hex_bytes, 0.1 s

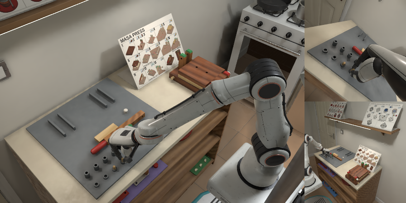R -123 1028 682, -1 100 0, -82 -1 58, 0, tips 21 52 176, 23 78 178, 9 64 89, -14 60 80, -31 59 73. Base. Camera 1070, 0 71 71, 100 -1 0

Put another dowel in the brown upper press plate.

8007FE7BA800800800FFF800800800800800800800800800800800800800800800800800800
